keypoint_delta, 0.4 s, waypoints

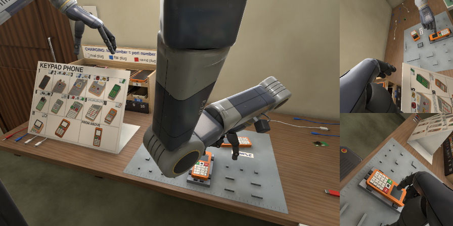R 155 411 463, 4 100 -1, -96 5 26, 55, tips 15 -1 124, 15 94 126, 7 44 74, -10 40 66, -21 39 60. L -253 141 674, 0 100 0, -99 0 -14, 96, tips 15 12 123, 21 -106 124, 4 -106 125, -13 -107 122, -28 -104 102. Base. Camera 1294, 0 49 87, 100 -1 0

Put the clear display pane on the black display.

R485504578470503506519498495t500516486i501485486m500500499r500500500l500500500 L500500501 B500500500
